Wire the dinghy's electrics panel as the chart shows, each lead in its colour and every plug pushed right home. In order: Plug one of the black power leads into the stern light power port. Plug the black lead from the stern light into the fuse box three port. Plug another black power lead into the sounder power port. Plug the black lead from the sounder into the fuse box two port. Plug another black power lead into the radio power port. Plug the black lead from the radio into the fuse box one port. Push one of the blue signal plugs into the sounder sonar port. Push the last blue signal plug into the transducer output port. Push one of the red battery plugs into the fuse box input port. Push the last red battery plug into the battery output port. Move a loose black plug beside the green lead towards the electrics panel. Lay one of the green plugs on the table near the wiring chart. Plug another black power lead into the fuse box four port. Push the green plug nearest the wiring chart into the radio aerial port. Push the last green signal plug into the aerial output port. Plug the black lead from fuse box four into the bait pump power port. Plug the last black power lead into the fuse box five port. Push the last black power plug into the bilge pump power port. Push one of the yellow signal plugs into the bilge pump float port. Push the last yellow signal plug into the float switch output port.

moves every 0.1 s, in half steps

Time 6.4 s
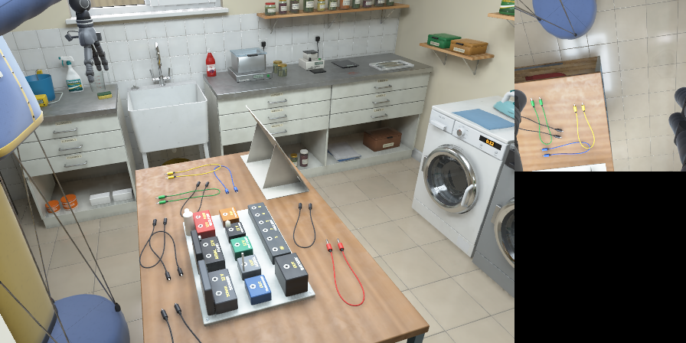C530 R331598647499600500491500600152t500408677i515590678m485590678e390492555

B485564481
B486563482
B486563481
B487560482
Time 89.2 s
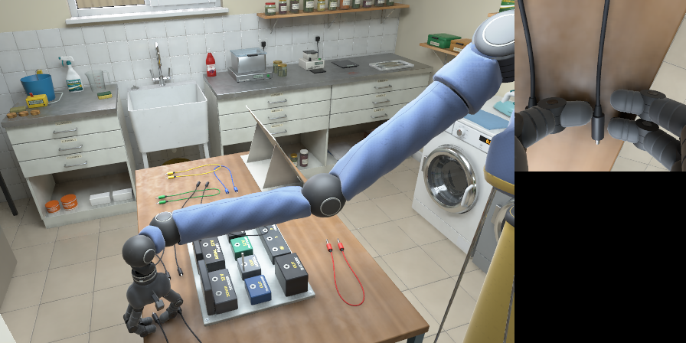C530 R425718425500600500415500447014t500481658i515518660m485518660e544641463

Rt500502500i500495500m500495500
Rt500503500i500496500m500495500
Rt500500501i500496501m500499501
Rt500498500i500496500m500501500
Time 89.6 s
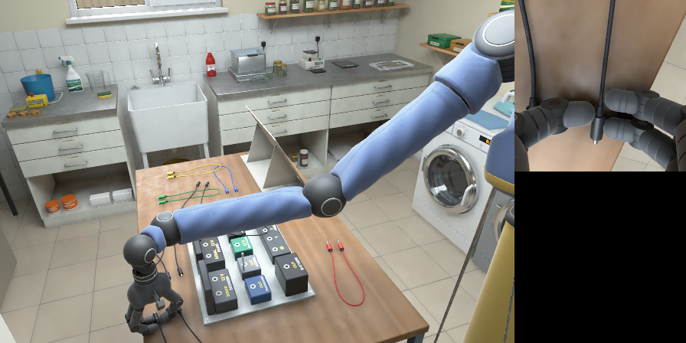C530 R425718425500600500415500447008t500483658i515513660m485514660e544641463

Ri500495500
Ri500495500
hold
Ri500496501
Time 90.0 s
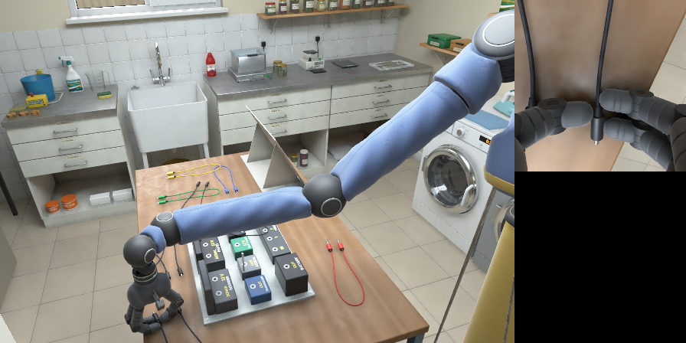C530 R425718425500600499415500447007t500481658i515508659m485515659e544641463

Ri500496501
Ri500496501m500501501
Rt500503500i500499500m500499500
Rt500509497i500496497m500494498
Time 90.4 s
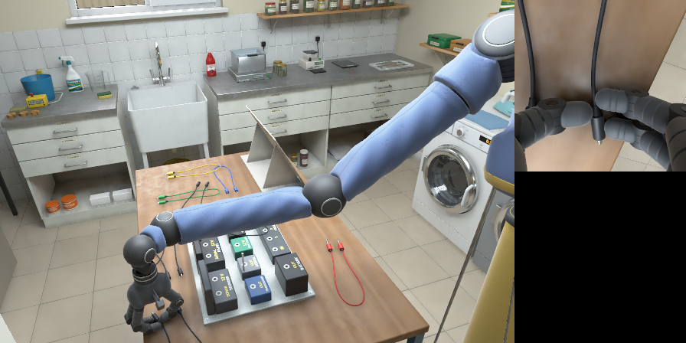C530 R425718425500600499415500447006t500481658i515505660m485515660e544641463

Rt500514494i500492495m500490496
Rt500514493i500491494m500489495
Rm500488495
Ri500491495
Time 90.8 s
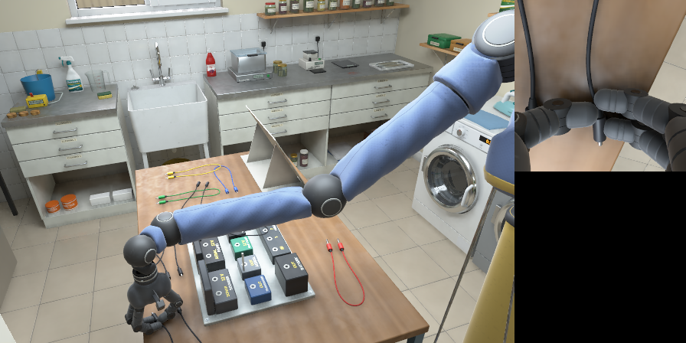C530 R425718425500600500415500447000t500486657i515504659m485514659e544641464

Rt500511494
hold
Rt500512494i500491495
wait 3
R504488500
R504478500
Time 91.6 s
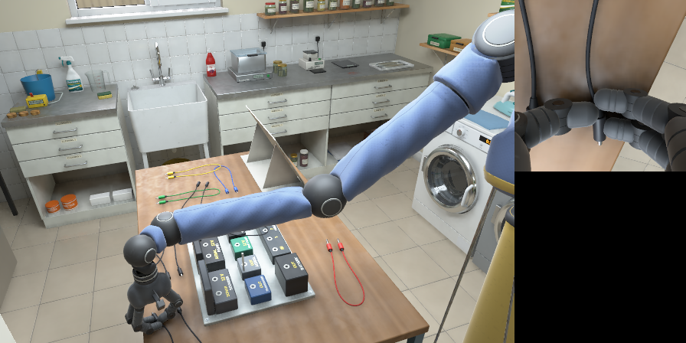C530 R425718425500600500415500447000t500487658i515503659m485514660e544642463

R506464499499500503500t500511494
R508454498497500508500t500508496i500493497m500491497
R509452500496500515500t500506497i500495498m500492498
R509452500497502517500t500508496i500494497m500491497
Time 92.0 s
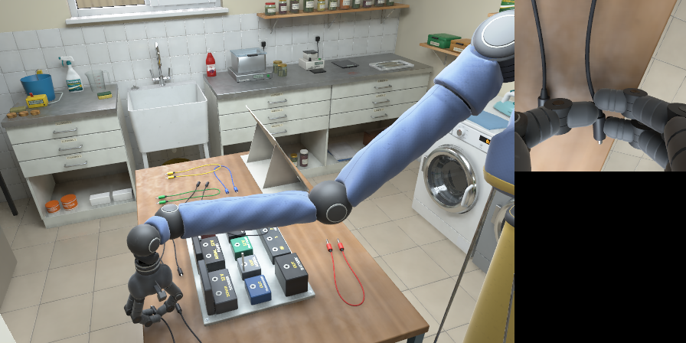C530 R426710425494600498415493447000t500486658i515503660m485514661e549647462

R510450502498508519500t500510495i500492496m500490495
R513448503499520521500t500511494i500491495m500488494
R515428508499538525500t500513492i500490494m500487493
R519406511495556531500t500514491i500489493m500486493
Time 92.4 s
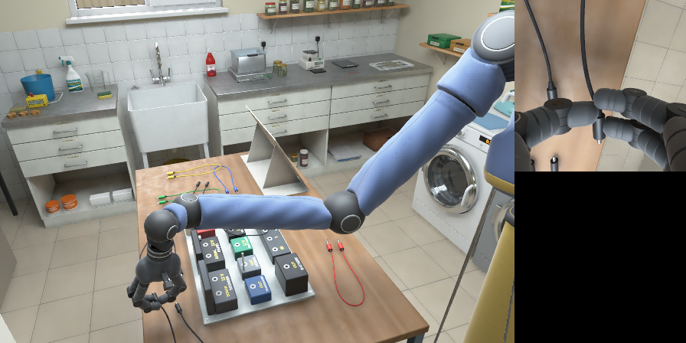C530 R427698427477597499410479461000t500486659i515503660m485513661e559657464

R521398512489568537500
R525402515482574540500
R528416522472570543500
R535430525464562544500
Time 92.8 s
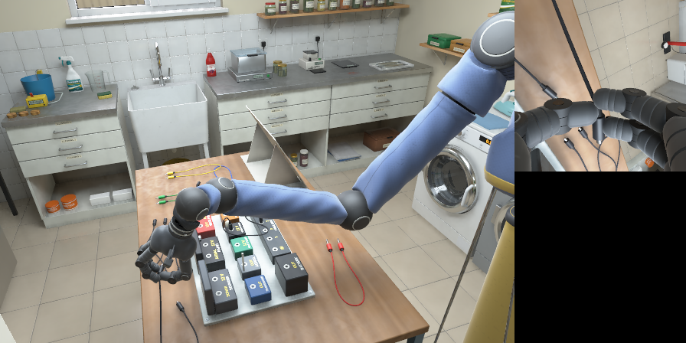C530 R432677431451587506414451516000t500486659i515503660m485513661e570666483

R537446526459546544500m500487493e540514650
R539460525457530543500e542502662
R542472526458520541500e550494661
R545480527459510535500e561494644
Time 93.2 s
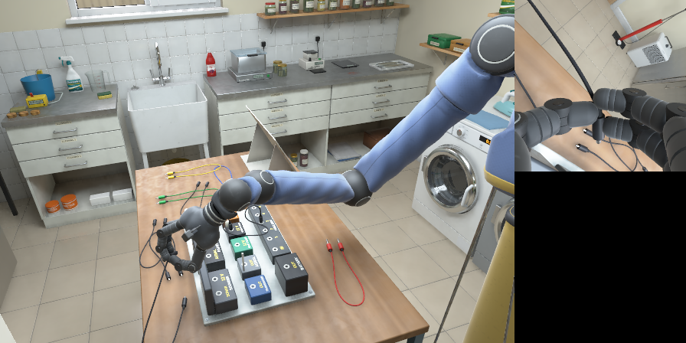C530 R439667436427568499442439554000t500486659i515503660m485513661e579668516

R547486528459504534500e582506613
R548490530457498530500e608524579
R550496533456494528500e622534558
R553504536454490525500e630530552
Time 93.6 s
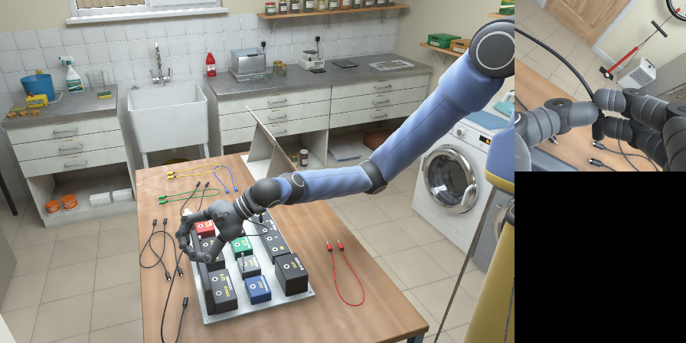C530 R449664442414548480454448572000t500486659i515503660m485513661e601672535

R555514540451486522500e632524551
R552526539446482517500e622516545
R548540534444480514500e607510532
R536556527444482509500e584510512
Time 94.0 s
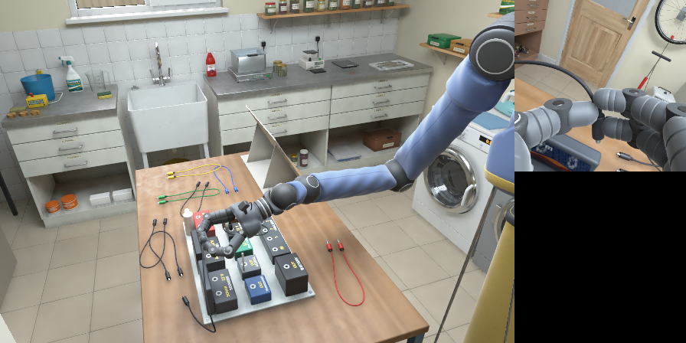C530 R460669449414524456450472582000t500486659i515503660m485513661e627676543

R525574519445486502500
R516574510457490499500
R509562505473494500500
R502550504487496500500t500512493i500491494m500489494
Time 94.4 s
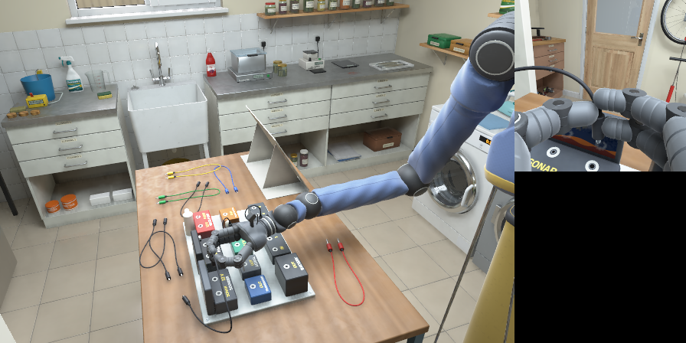C530 R463684452417508444444498583000t500486659i515503660m485512661e637679539

R497542499t500509495i500493496m500492496
R499526498498500501500t500507496i500495497m500493497
R502508499
hold
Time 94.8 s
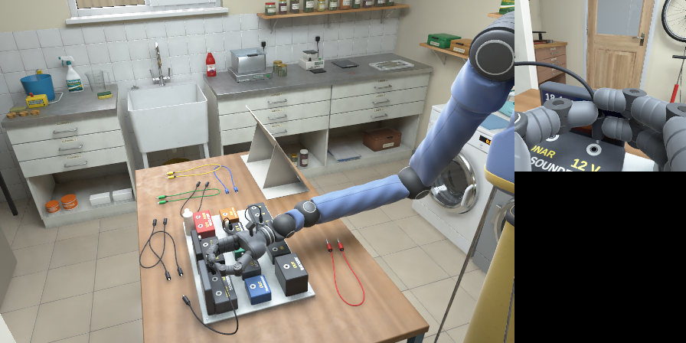C530 R463691452418506443443501582000t500486659i515503661m485513661e637680537

hold
hold
hold
hold
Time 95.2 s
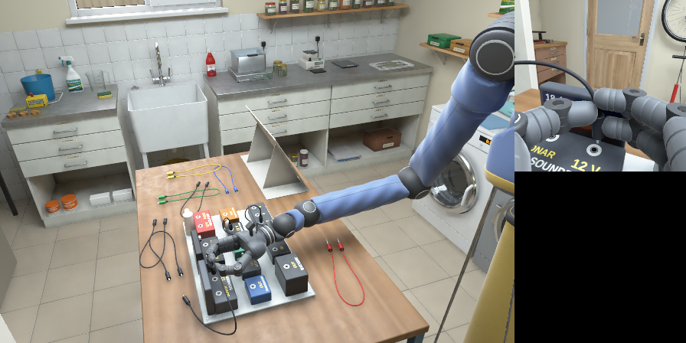C530 R462691452418506444443500582000t500486659i515503661m485513661e637680537

R503498496
hold
hold
R507500501495500498500
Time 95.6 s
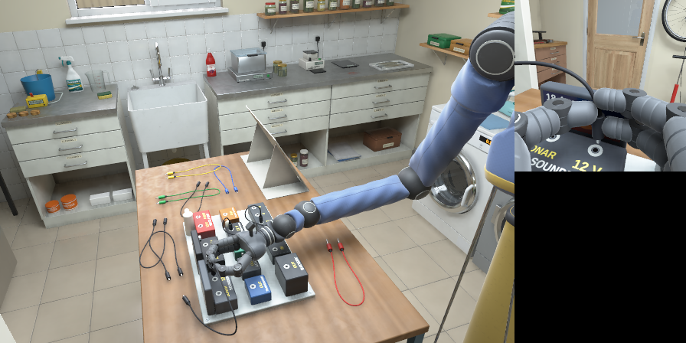C530 R463691451418506443443501582000t500486659i515503661m485513661e637680537

R510504502490500498500
R506506499493500499500
R500508496
R498508496
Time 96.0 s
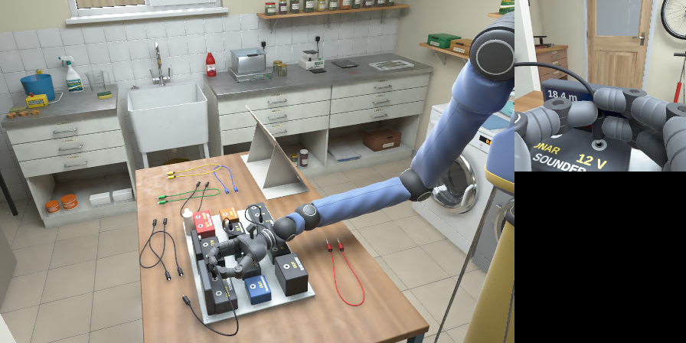C530 R463693451418505443443505582000t500486659i515503661m485513661e638681535

R502508499
R504506500501500497500
R504510500t500508495i500494496
R502512499501500497500t500510494i500493495m500491495
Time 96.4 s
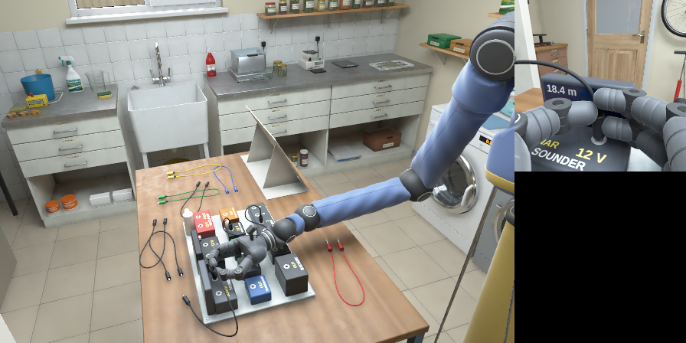C530 R463695451418506443443505582000t500486659i515503661m485513661e638681535

R502512499503500496500t500511494i500492495m500490495
R502512499t500512492i500491494m500489494
Rt500514492i500490494m500488494
Rt500515491i500489493m500487493
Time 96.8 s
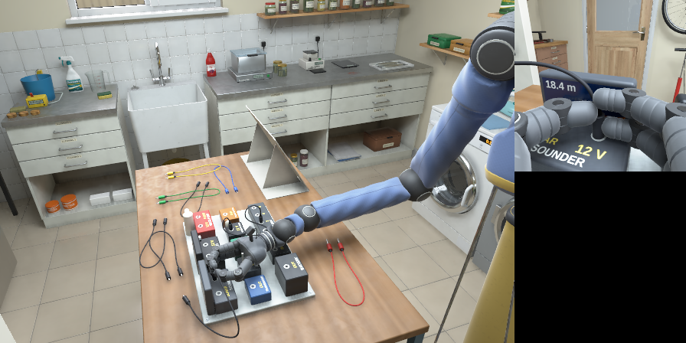C530 R463696451418507443444505582000t500486659i515502660m485512661e637681535

hold
hold
hold
hold
